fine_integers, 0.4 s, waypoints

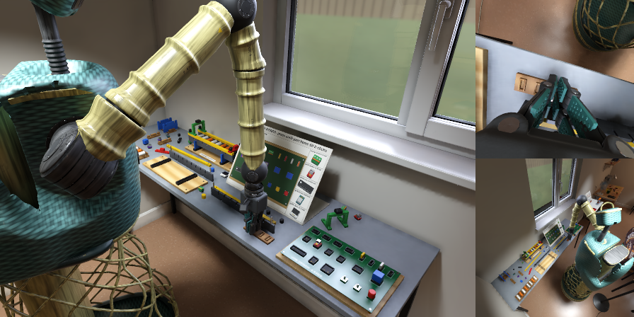R 543 -122 764, 0 0 -100, -38 93 0, 5. Base. Camera 166 -936 1515, 32 82 -47, 93 -37 -1
54258,-12207,76355,-6065,30809,-54,505,0,0,0

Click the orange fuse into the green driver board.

54276,-12228,78930,-6061,30800,-59,0,6,0,3
